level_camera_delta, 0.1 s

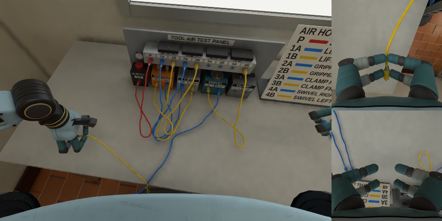R 449 422 185, 0 100 0, -100 0 0, 28, tips 19 -22 109, 19 22 109, -19 22 109, -19 -22 109. L -276 503 191, 0 100 0, 0 0 -100, 0, tips 19 7 108, 19 -8 107, -19 -11 107, -19 12 107. Base. Head 0 60. Camera 614, 0 86 51, 100 0 0

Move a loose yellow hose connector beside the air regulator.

R500500500500500500501t500499500i500500500m500500500r500500501 L500500500500500500500t500491493i500512491m500513491r500487490 B501509508
